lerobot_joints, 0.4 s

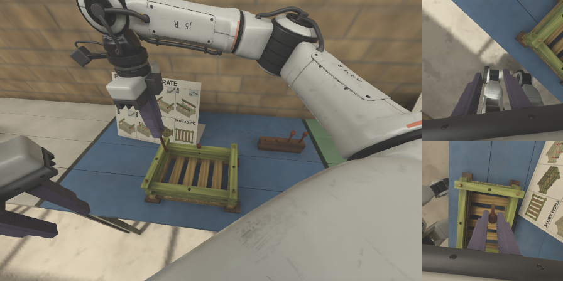R joints 101 16 -84 84 -80 101 15, 468 -43 1049, -1 -1 -100, 82 -58 0, 16. L joints 108 48 -86 128 -70 96 -84, 327 168 1038, 0 0 -100, 26 -97 0, 42. Torso joints 365. Base. Camera 139 -37 1332, 59 -32 -75, -48 -88 0
{"right_j1.pos": 101.2, "right_j2.pos": 16.5, "right_j3.pos": -83.7, "right_j4.pos": 84.3, "right_j5.pos": -80.0, "right_j6.pos": 100.8, "right_j7.pos": 14.6, "right_grip.pos": 13, "left_j1.pos": 107.9, "left_j2.pos": 48.5, "left_j3.pos": -86.3, "left_j4.pos": 127.6, "left_j5.pos": -70.1, "left_j6.pos": 95.8, "left_j7.pos": -84.3, "left_grip.pos": 33, "t1.pos": 364.9, "forward.pos": 0.0, "left.pos": 0.0, "turn_left.pos": 0.0}

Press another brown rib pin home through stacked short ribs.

{"right_j1.pos": 100.7, "right_j2.pos": 9.3, "right_j3.pos": -84.9, "right_j4.pos": 77.2, "right_j5.pos": -81.2, "right_j6.pos": 99.0, "right_j7.pos": 14.3, "right_grip.pos": 0, "left_j1.pos": 107.8, "left_j2.pos": 48.5, "left_j3.pos": -86.3, "left_j4.pos": 127.6, "left_j5.pos": -70.2, "left_j6.pos": 95.7, "left_j7.pos": -84.3, "left_grip.pos": 33, "t1.pos": 365.4, "forward.pos": 0.0, "left.pos": 0.0, "turn_left.pos": 0.0}
